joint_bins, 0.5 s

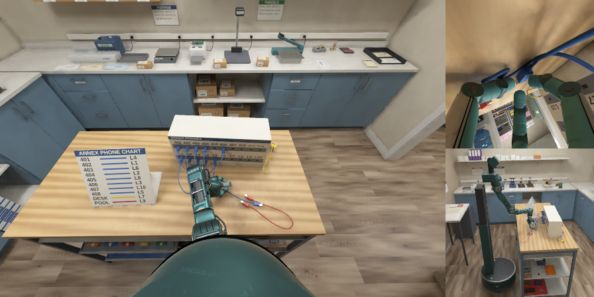R joints -15 22 65 -17 -100 50, 535 -21 28, 42 -63 -65, 70 -22 67, 18, tips 0 -17 152, 20 12 153, -11 6 153. Torso joints 840. Base. Head 0 50. Camera 107 0 831, 64 0 -77, 0 -100 0

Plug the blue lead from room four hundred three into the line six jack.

127 134 124 128 120 127 32 128 128 128 128 128 128 128 128 128 128 128 128 128 128 128
